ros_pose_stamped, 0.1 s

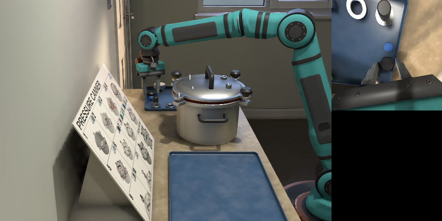R 746 -337 891, 0 0 -100, 95 30 0, 47. Camera 820 1115 1439, -9 -91 -40, -100 9 0
pose: {position: {x: 0.7456, y: -0.3371, z: 0.8905}, orientation: {x: -0.593, y: -0.805, z: 0.000, w: 0.000}}
gripper: {position: 0.0470}

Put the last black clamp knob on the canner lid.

pose: {position: {x: 0.7452, y: -0.3373, z: 0.8902}, orientation: {x: -0.593, y: -0.805, z: 0.000, w: 0.000}}
gripper: {position: 0.0070}
